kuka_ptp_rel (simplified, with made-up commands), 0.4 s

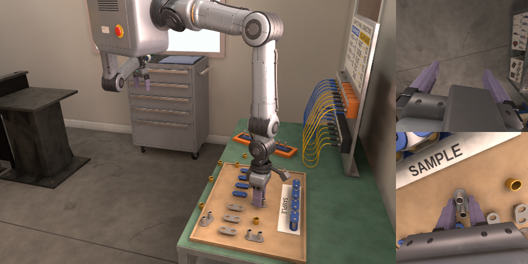R joints 33 88 -129 87 5 1 -13, 17 -627 869, 0 0 -100, -97 -25 0, 28. L joints -2 2 28 108 10 -108 -38, 360 451 1007, 0 0 -100, 0 -100 0, 94. Torso joints 634. Base. Camera -777 -1092 1539, 66 63 -41, 68 -73 -2

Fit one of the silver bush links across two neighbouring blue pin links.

R: PTP_REL {A1 -0.05, A2 -0.02, A3 -0.01, A4 -0.09, A5 0.02, A6 0.07, A7 0.02}
R: GRIP(2.3)
